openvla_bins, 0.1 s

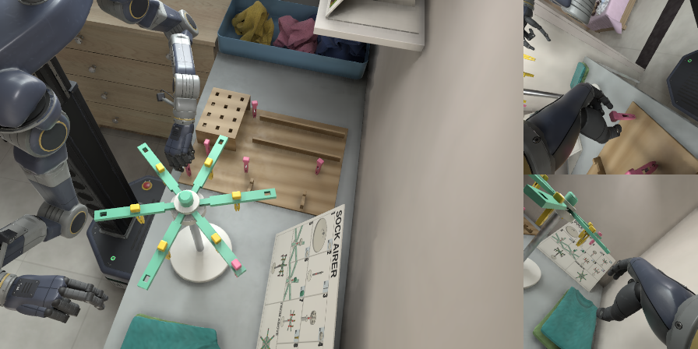R -358 264 809, 54 57 62, 84 -28 -46, 70, tips 15 4 125, 24 89 126, 6 89 125, -10 40 66, -21 39 60. L -231 -36 1210, 24 63 74, 52 -73 45, 22, tips 15 -21 124, 15 -72 125, 6 -43 74, -10 -40 66, -21 -39 59. Base. Camera 1893, 3 -51 -86

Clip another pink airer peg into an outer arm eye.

128 128 128 128 128 128 188 128 128 128 128 128 128 128 128 128 128 128 128 128 128 128 128 128 128 128 128 128 46 128 124 128 128 131 128 128 128 128 128 128 128 128 128 128 128 128 128
